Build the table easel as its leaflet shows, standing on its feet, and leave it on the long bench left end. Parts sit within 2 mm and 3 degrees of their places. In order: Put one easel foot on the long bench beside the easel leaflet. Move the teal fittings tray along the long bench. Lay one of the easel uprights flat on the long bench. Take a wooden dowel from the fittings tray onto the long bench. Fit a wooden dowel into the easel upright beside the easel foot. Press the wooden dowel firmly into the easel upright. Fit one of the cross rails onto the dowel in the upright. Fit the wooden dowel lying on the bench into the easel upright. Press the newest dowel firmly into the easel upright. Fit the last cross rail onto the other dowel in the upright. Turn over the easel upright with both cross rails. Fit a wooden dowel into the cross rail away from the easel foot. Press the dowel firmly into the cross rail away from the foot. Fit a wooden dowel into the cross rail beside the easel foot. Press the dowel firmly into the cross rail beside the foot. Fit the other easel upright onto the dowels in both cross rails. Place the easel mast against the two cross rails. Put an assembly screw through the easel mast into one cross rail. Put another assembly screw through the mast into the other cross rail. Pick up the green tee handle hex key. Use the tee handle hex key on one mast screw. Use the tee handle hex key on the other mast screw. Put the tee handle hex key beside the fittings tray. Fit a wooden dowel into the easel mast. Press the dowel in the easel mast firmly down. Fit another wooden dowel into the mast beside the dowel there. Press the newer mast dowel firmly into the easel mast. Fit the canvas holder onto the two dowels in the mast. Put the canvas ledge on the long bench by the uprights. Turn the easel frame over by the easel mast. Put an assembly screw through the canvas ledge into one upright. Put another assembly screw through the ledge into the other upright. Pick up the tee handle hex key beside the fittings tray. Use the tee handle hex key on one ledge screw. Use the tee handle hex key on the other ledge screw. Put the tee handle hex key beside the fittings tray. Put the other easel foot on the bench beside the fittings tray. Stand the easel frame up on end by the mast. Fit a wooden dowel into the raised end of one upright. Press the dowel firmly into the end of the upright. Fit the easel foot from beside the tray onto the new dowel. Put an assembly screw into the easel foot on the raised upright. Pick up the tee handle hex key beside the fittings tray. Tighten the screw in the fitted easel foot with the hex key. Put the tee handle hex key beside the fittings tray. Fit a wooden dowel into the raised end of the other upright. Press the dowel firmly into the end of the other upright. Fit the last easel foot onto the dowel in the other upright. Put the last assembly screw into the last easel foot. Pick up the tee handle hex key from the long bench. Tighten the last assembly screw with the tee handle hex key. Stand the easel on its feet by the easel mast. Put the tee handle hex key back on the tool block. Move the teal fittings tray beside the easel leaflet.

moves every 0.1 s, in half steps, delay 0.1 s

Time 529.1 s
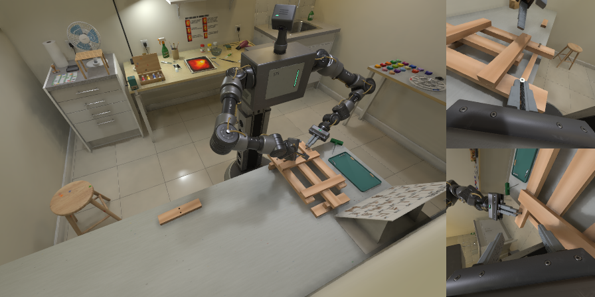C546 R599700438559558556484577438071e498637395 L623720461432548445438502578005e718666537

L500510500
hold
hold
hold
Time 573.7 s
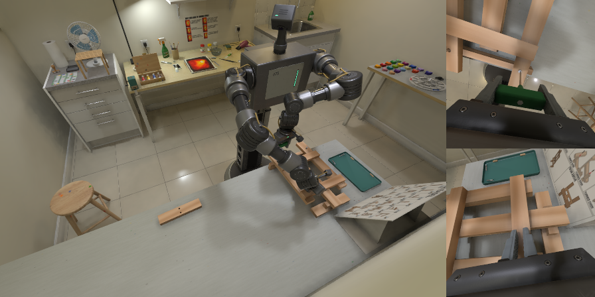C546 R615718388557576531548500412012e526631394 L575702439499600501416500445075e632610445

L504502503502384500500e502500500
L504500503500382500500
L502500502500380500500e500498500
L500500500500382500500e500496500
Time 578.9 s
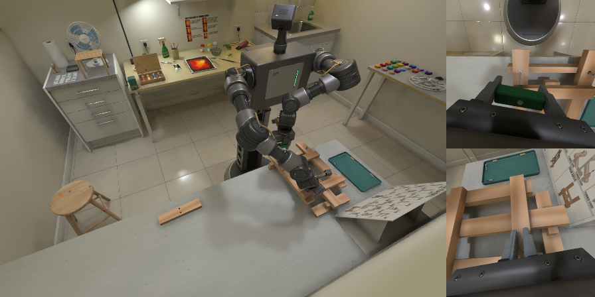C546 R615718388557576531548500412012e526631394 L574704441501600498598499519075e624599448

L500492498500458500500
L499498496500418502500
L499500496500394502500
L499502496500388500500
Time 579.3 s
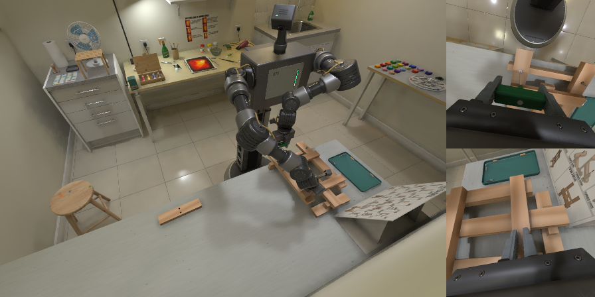C546 R615718388557576531548500412012e526631394 L574703441501600499590500545075e625600447

L499500496500388500500
L499502496500388500500
L499502496500390500500
L501502494500388500500
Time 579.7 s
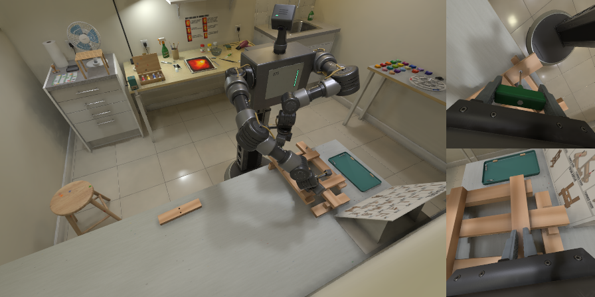C546 R615718388557576531548500412012e526631394 L574703440502600500533500594075e627606446

L503500494500390500500
L505500495500388500500e506506499
L503500494500388500500e502498500
L503500496500390500500
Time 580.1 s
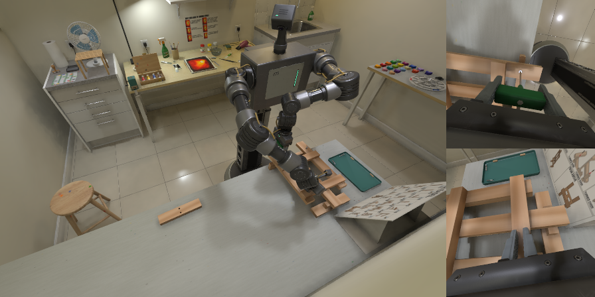C546 R615718388557576531548500412012e526631394 L574703439501600501450500586075e629610445

L503500496500388500500e508498499
L507502497500388500500
L507500497500388500500e508502499
L504500499500388500500e504496501
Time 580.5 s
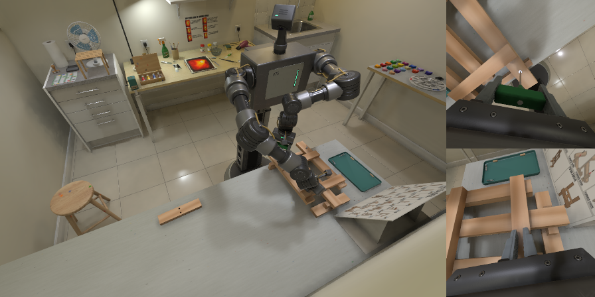C546 R615718388557576531548500412012e526631394 L574703439500600501407500536075e630610445

L504500499500390500500
L504500501500388500500e504496501
L504500501500388500500e504494501
L504500501500390500500
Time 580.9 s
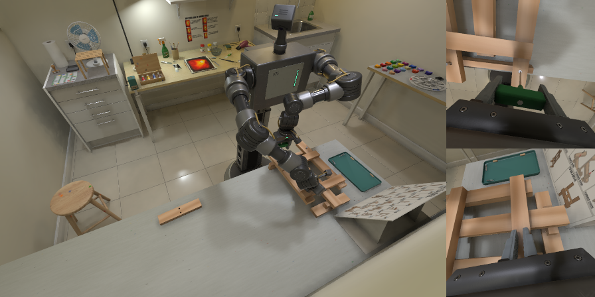C546 R615718388557576531548500412012e526632394 L575703439499600501408500461075e631611445

L502500500500390500500e506504499
L502502500500396500500e500500500
L502502500500432500500
L502500500500470500500
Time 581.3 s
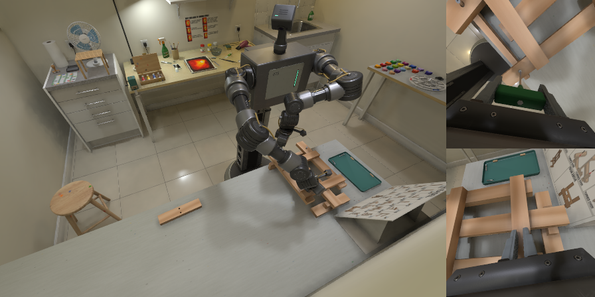C546 R615718388557576531548500412012e526631394 L575703440499600500465499406075e632611445

L502500498
hold
hold
L502504498
L502508500502500502500
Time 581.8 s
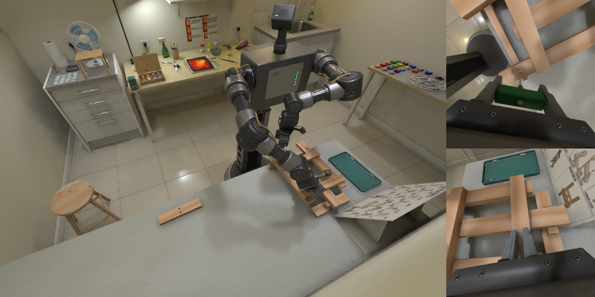C546 R615718388557576531548500412012e526631394 L575703440499600500472499404075e632611445

L502510498
L502510498500506500500
L501508496500544500500
L499504496500584500500e485478503
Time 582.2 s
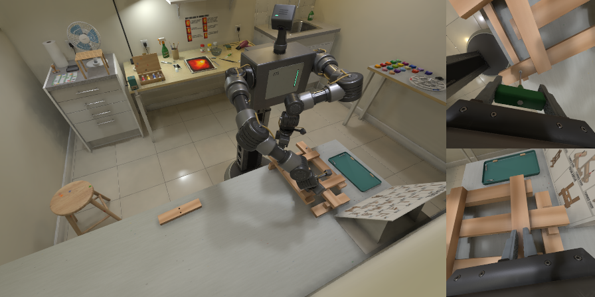C546 R615718388557576531548500412012e526631394 L575704440498600500470500405075e633612445

L499506494500610500500
L499508496498618500500
L499508496498620500500
L499508496498614500500
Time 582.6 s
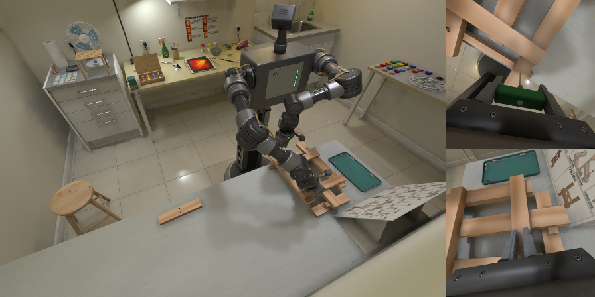C546 R615718388557576531548499412012e526631394 L575704439499600502420500441075e630608445

L499508496500576500500e481482505
L501508496500536500500
hold
hold
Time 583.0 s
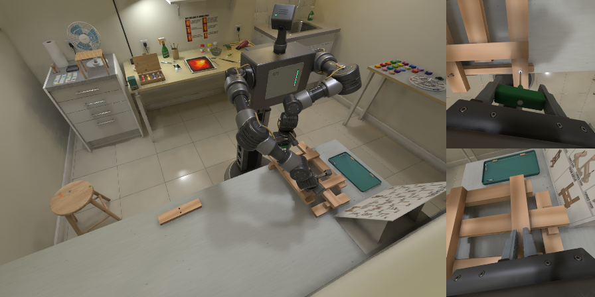C546 R615718388557576531548499412012e526632394 L575704439500600502401500488075e627604446

L500508498498540500500
L498508498498568500500
L500508498498558500500
L501508496500530502500
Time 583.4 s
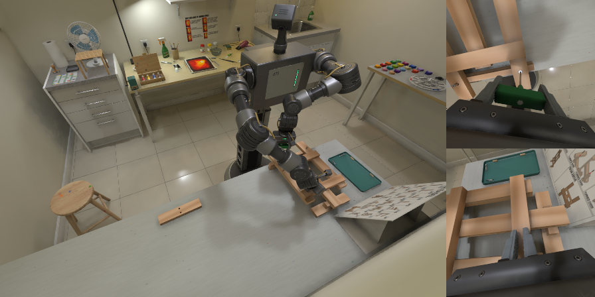C546 R615718388557576531548499412012e526632394 L575704439500600502401500514075e626602447

hold
hold
L500508498498504500500
hold
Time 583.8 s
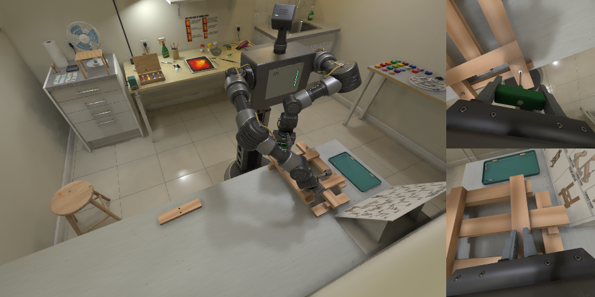C546 R615718388557576531548499412012e526631394 L575704439500600502402499520075e626602447

hold
L500508498500540500500e503514496
L500510498500568500500
L500510498500558502500
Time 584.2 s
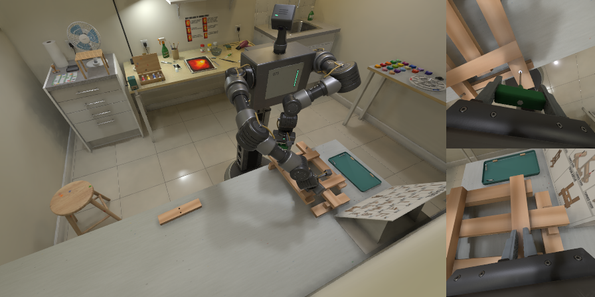C546 R615718388557576531548499412012e526631394 L575704439500600502404500527075e626602447

hold
hold
L500508498498510500500
hold
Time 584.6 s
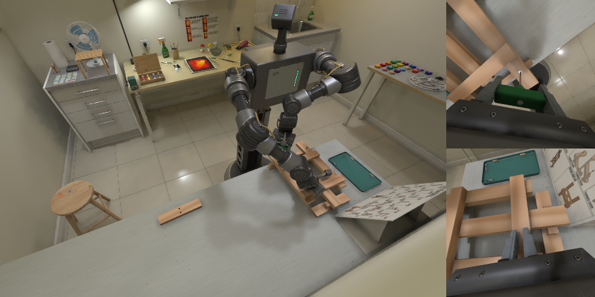C546 R615718388557576530548499412012e526631394 L575704439500600502412499547075e626602447

hold
L501502496500502500500
L501494496500496500500
L501480496
